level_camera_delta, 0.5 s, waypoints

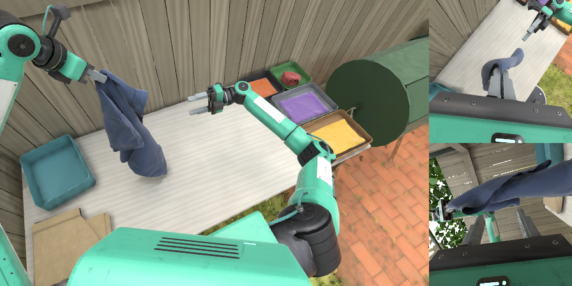R -73 666 584, -94 -1 -35, 1 100 -6, 60. L -298 430 475, 32 84 44, 81 0 -59, 3. Base. Camera 1067, 2 85 53, 100 -2 0

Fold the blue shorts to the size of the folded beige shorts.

R495465500461498487500 L496500502501494499497 B500500500
